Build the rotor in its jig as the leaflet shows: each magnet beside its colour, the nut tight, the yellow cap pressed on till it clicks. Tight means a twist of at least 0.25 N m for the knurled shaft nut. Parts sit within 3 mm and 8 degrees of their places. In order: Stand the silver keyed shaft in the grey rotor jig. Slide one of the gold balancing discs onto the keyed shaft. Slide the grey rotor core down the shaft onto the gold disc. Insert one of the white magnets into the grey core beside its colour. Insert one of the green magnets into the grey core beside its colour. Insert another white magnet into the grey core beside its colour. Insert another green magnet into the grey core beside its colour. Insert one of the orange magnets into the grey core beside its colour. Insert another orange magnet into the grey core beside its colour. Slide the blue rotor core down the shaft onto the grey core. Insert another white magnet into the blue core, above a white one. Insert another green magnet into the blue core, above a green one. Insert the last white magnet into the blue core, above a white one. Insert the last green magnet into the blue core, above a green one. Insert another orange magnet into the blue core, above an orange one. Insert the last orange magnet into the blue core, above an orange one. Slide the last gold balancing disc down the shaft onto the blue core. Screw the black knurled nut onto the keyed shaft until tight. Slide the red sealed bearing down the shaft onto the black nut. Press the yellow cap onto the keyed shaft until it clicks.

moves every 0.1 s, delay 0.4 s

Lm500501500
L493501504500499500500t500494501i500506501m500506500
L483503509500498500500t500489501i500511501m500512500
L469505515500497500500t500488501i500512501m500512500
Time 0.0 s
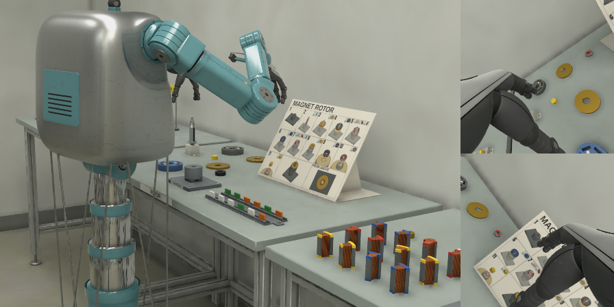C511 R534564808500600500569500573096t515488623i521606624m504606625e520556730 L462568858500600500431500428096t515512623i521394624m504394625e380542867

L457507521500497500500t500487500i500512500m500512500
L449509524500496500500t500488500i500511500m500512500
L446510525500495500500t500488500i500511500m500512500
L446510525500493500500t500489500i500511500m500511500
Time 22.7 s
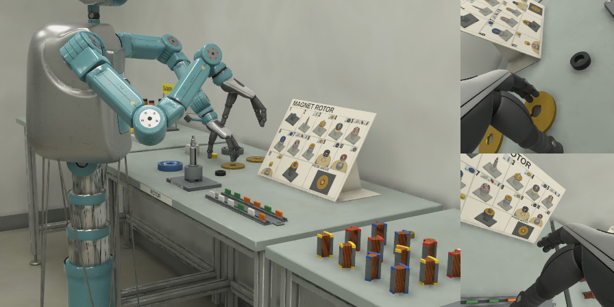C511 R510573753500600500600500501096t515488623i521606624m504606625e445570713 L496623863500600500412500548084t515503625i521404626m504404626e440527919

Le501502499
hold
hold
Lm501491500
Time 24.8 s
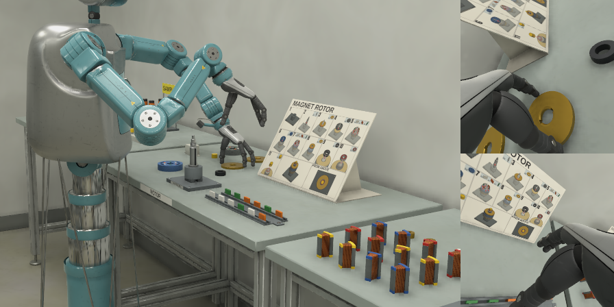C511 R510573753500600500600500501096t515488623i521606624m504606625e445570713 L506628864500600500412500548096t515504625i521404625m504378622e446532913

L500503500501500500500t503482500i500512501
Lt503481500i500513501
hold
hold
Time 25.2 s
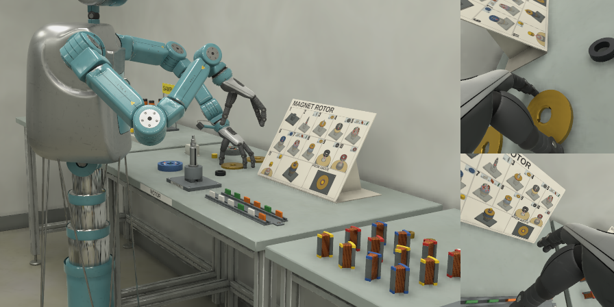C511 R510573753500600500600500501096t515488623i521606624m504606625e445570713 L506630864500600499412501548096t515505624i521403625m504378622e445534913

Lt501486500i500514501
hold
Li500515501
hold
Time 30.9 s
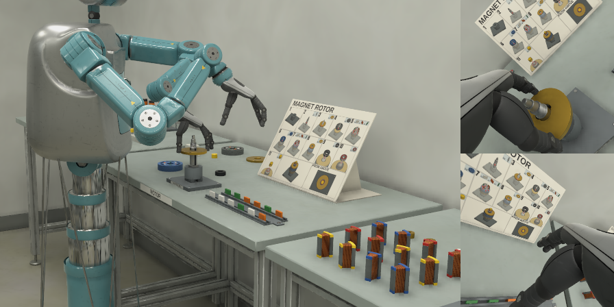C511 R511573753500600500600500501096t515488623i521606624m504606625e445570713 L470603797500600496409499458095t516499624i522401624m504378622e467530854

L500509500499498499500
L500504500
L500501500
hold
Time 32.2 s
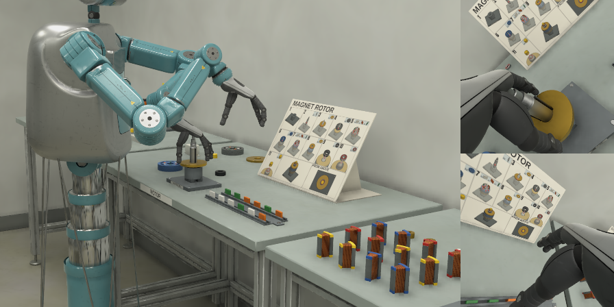C511 R510573753500600500600500501096t515488623i521606624m504606625e445570713 L470611797501600496411499454096t515500624i522400625m504378622e465538854

L509492534500507500500t500509499m500507501
L514500552500511500500t500503499m500504500e500482556
L517505563501513500500t500499500i500498499e494480566
L517506565501513500500m500501500e487479569
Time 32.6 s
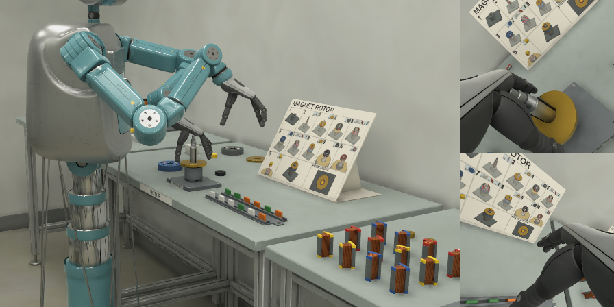C511 R510573753500600500600500501096t515488623i521606624m504606625e445570713 L471609799500600496410498455096t515508624i522394624m504387625e466538855

L517506564501513500500m500501500
L517506564500513500500e466494573
L517506565500513500500e453505575
L516507566501513500500e446507568
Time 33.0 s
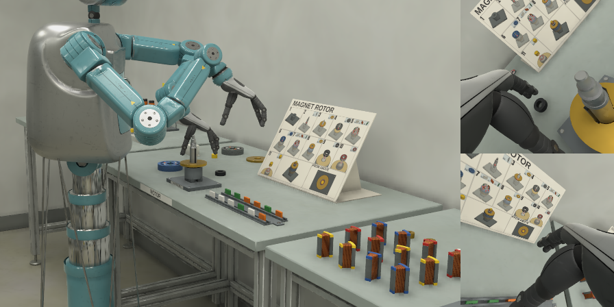C511 R511573753500600500600500501096t515488623i521606624m504606625e445570713 L477609821500600497405499470096t515513623i521398625m504393625e466530876

L517507566501513500500e444505556
L518506565501513500500e447500544
L517506565500513499500e453498532
L517506565500513499500e461496523
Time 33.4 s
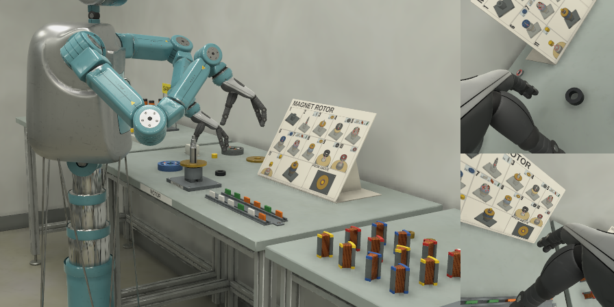C511 R511573753500600500600500501096t515488623i521606624m504606625e445570713 L484612848499600497401499489096t515512623i521399626m504393625e452527906

L517507565501513500500e470497516
L517506562501513500500e482496509
L514504550500511499500e492495504
L510502537500508499500e501493500
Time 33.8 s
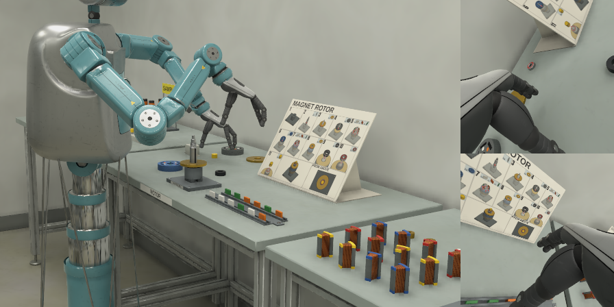C511 R510573753500600500600500501096t515488623i521606624m504606625e445570713 L492615879499600499401499511096t515512623i521399626m504393625e427527928

L508502530500506500500e505494498
L508502528501506500500e502500499
L509503530501506500500e498509500
L509504533501507500500e496518500
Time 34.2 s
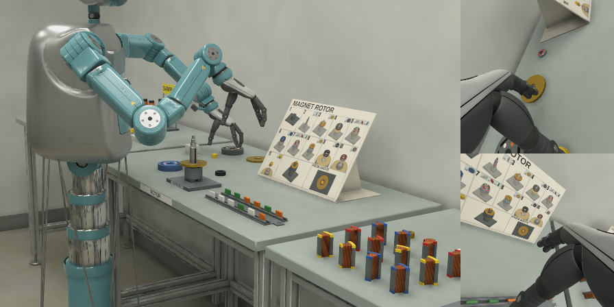C511 R510573753500600500600500501096t515488623i521606624m504606625e445570713 L498617900499600499403499526096t515512623i521399626m504393625e423525930

L509503534500508499500e497521499
L508503534500508499500
L508504532500507499500
L508505529500506500500
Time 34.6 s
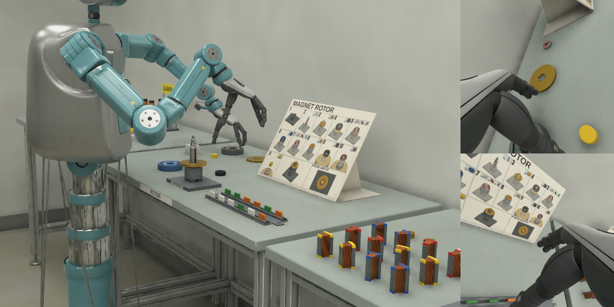C511 R511573753500600500600500501096t515488623i521606624m504606625e445570713 L502618911499600500405499533096t515512623i521399626m504393625e423526930

L505504518501504500500
L502501507
hold
hold
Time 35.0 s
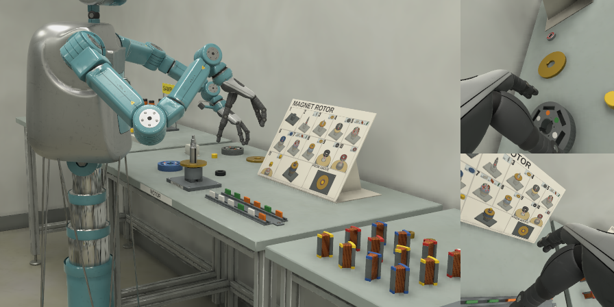C511 R510573753500600500600500501096t515488623i521606624m504606625e445570713 L505619925500600499409500542096t515512623i521399626m504393625e423534929

hold
hold
hold
hold
hold
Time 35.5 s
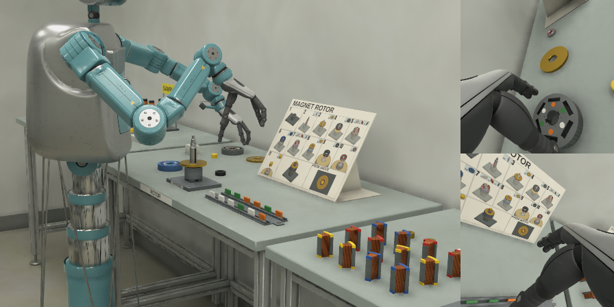C511 R510573753500600500600500501096t515488623i521606624m504606625e445570713 L506620929500600500410500544096t515512623i521399626m504393625e426537927

L501510497
L501519494499500499500
L500522494
L500518498500500500500
L500511500
hold
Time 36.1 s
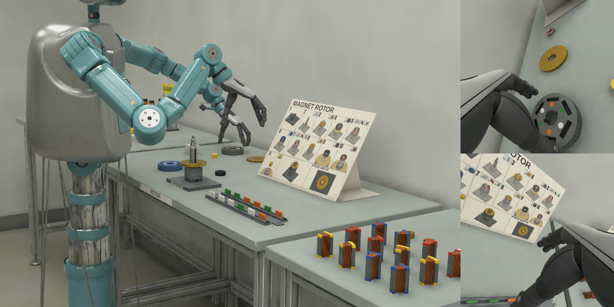C511 R510573753500600500600500501096t515488623i521606624m504606625e445570713 L506622928500600500410500544096t515512623i521399626m504393625e426538927

L500500500
Li500495498
hold
Li500494498
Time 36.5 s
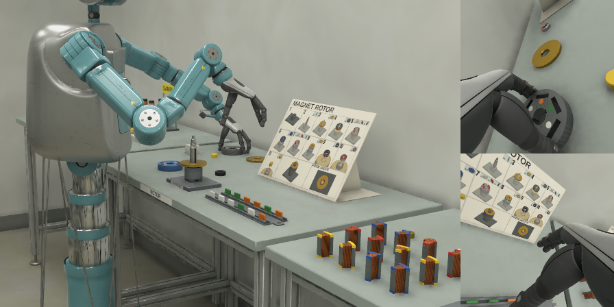C511 R510573753500600500600500501096t515488623i521606624m504606625e445570713 L506629927500600500410500544096t515512623i521398625m504393625e428543924

Lt500489501i500498499m500506500
Lt500489502i500499500
Lt500492501i501500500m500506500
Lt500498501i500499500m500506500
Lm500506501
Lm500506500
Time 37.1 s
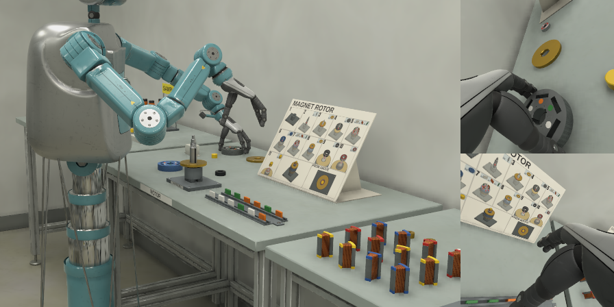C511 R510573753500600500600500501096t515488623i521606624m504606625e445570713 L506629927500600500410500544096t515508623i521395624m504397625e428543924

Lt500491501i500503501m500501500
Lt500476502i500512503m500505500
Lt501462500i499521504m500510500
Lt501460499i499522504m500515500
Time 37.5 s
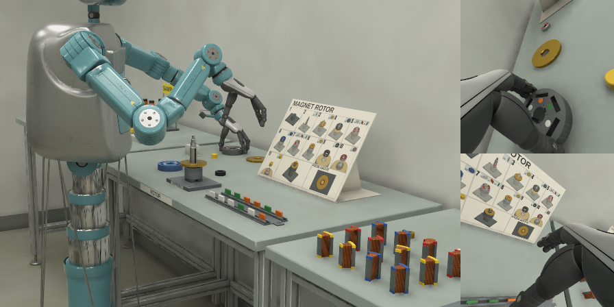C511 R510573753500600500600500501096t515488623i521606624m504606625e445570713 L506628927500600500410500544094t515507624i521394624m504403625e428543924

Lt501460497i499520503m500517499
hold
Li499521503
hold
hold
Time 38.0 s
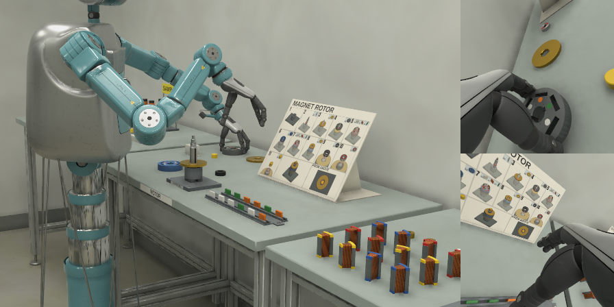C511 R510573753500600500600500501096t515488623i521606624m504606625e445570713 L506628927500600500410500544087t515503625i521400626m504402625e428543924

Lt501478501i500511502m501509500
L501499500t500498500i500501500m500501500
L501500500t500501500i500499500m500499500
Lt500501500i500499500m500498500
L500500500t500501500i500498499m500498500
Lt500501501m500497500
Lm500496500
Lt500501500i500498499
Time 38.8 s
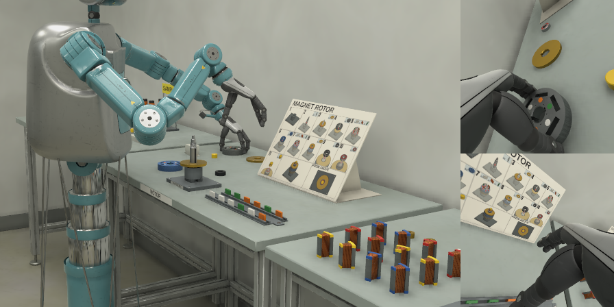C511 R510573753500600500600500501096t515488623i521606624m504606625e445570713 L506628927500600500410501545091t515506624i521398626m504401625e428543924

hold
Lt500499500m500505500
hold
Lm500505500
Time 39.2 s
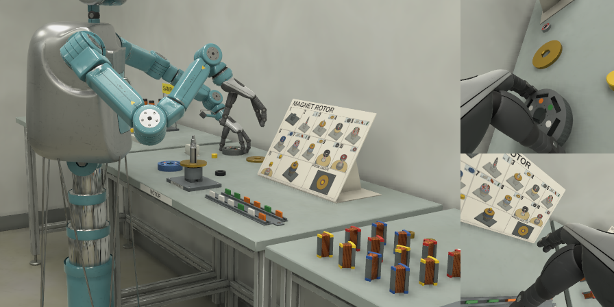C511 R510573753500600500600500501096t515488623i521606624m504606625e445570713 L507628927500600500410501544096t515509624i521398626m504397625e428543924

Lm500505500
Lm500505500
Lt500497501i500499500m501500500
Lt500491502i500503501m500502500
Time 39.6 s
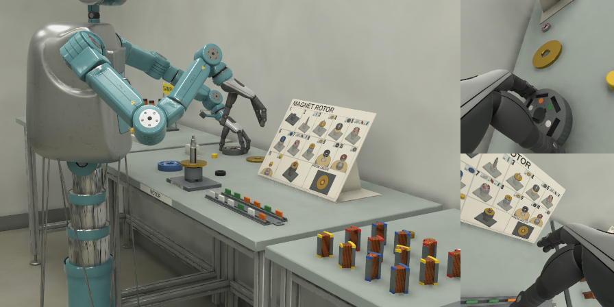C511 R511573753500600500600500501096t515488623i521606624m504606625e445570713 L507628927500600500410501544093t515509624i521398625m504403625e428543924

Lt500490502
Li500505501m500504500
Lt500492501m500505500
Lt500491501i499506501m500506500
Lt500489501i499506501m500507500
Lt500487502i499506502m500508501
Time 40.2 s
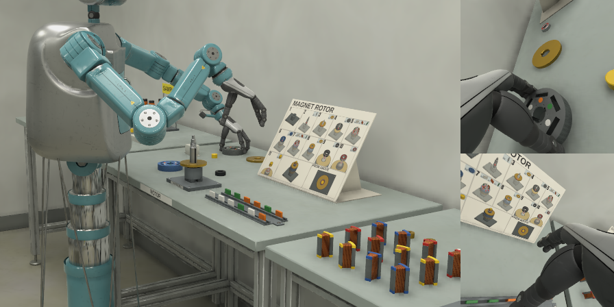C511 R510573753500600500600500501096t515488623i521606624m504606625e445570713 L506628927500600500410500544090t516505625i521398626m504402625e428543924

Lt500490501i500505501m500506500
Lt500497500i500502500m500502500
L500500500t500501500i500501500m500499500
Li500499500m500497500
L499501501t500500501m500497500
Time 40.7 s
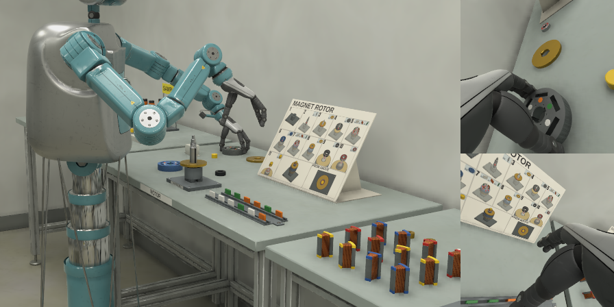C511 R510573753500600500600500501096t515488623i521606624m504606625e445570713 L506628927500600500410500545089t516504625i521399626m504403625e428543924

Lt500501500i500497499m500497499
L500501500t500504499i500497499m500493500
Lt500504499i500496499
hold
hold
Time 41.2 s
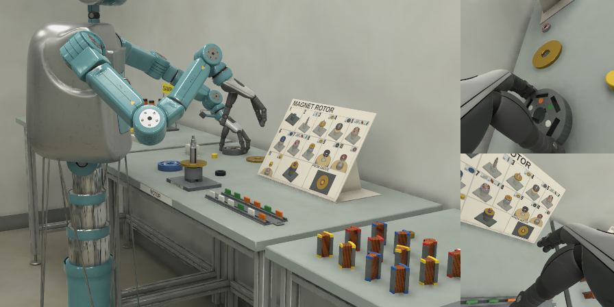C511 R510573753500600500600500501096t515488623i521606624m504606625e445570713 L506628927501600500410501544093t515507624i521398625m504401625e428543924

Lt500494501i500506501m501505500
Lt500496501i500509501
Lt500495501i500508501m500505500
Lt500494500m500505500
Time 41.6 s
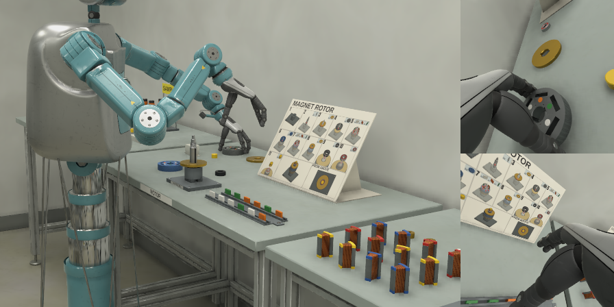C511 R510573753500600500600500501096t515488623i521606624m504606625e445570713 L506629927500600500410500544096t515512623i521394624m503394625e428543924

Lt500499500i500500501m500505500
Lm500505500
Lt500493501i500506501m500502500
Lt500477502i499515501m500506500
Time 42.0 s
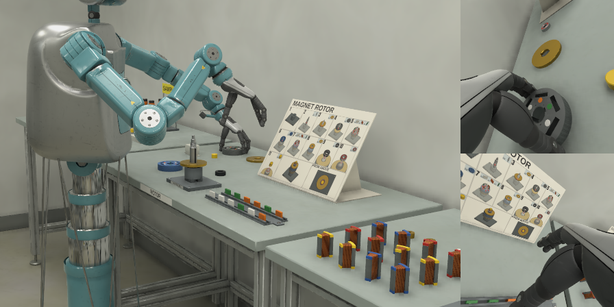C511 R511573753500600500600500501096t515488623i521606624m504606625e445570713 L506629927500600500410500545092t515507624i521401625m504399625e428543924

Lt501463500i499523501m500511500
Lt501459499i499526501m500513500
Lt501460498m500514500
Li499526500
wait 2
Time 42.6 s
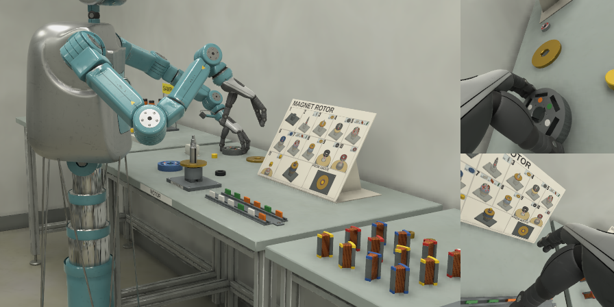C511 R510573753500600500600500501096t515488623i521606624m504606625e445570713 L506629927500600500410500545086t515503624i521403625m504403625e428543924

Lm500516500
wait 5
Lm501515500
hold
hold
L500495500
L500490499
L499485492500498500500
L496482484500495500500
L493478474500492500500e488471513
L491477468500491500500e491467511
L491481467499491500500e497470506
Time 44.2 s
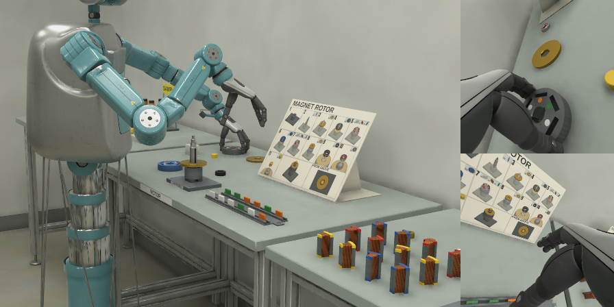C511 R511573753500600500600500501096t515488623i521606624m504606625e445570713 L506628927500600500410500545085t515503624i521403625m504403626e427542925

L492484471499492500500
L494485474499493500500e498483502
L493485471499493500500e492496504
L491483467500491500500e488505505
